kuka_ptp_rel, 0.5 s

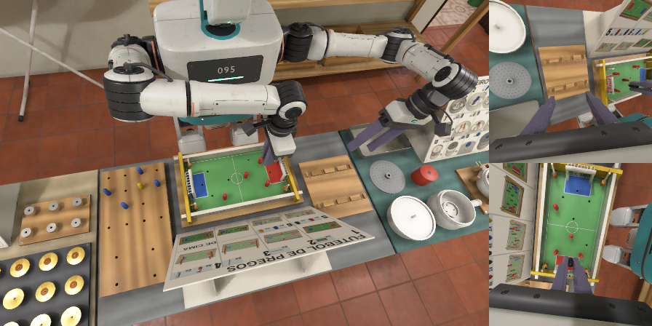R joints 119 -2 -98 88 -60 84 -4, 357 84 98, -1 -1 -100, -100 1 1, 12. L joints 99 78 -74 100 115 -105 30, 390 363 139, 0 -34 -94, 0 -94 34, 76. Torso joints 254. Base. Camera 672 -116 747, -43 18 -89, 23 97 8

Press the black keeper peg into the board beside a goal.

R: PTP_REL {A1 -5.34, A2 -4.17, A3 -4.23, A4 -1.62, A5 -4.50, A6 -5.13, A7 1.24}
R: GRIP(0.2)
L: PTP_REL {A1 -0.02, A2 0.03, A3 -0.01, A4 -0.01, A5 0.00, A6 0.02, A7 -0.05}
